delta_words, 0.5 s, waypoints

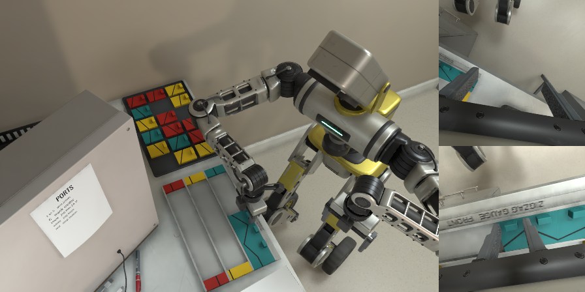R 103 1143 599, -1 100 -1, 42 -1 -91, 38. L 339 979 460, 0 100 0, 69 0 -72, 110. Base. Camera 1176, 1 80 61, 100 -1 0

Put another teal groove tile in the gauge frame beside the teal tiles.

R left 36 up 37 away 52 L right 0 B500500500
